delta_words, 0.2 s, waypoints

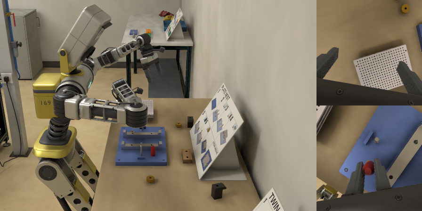R -112 788 1616, 24 94 25, 72 0 -69, 18. L -8 666 1910, 31 94 -16, -47 0 -88, 110. Base. Camera 869, 1 40 92, 100 -1 0

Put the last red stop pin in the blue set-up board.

R left 5 down 12 away 3 ccw 1 close 18 L right 0 B500500500
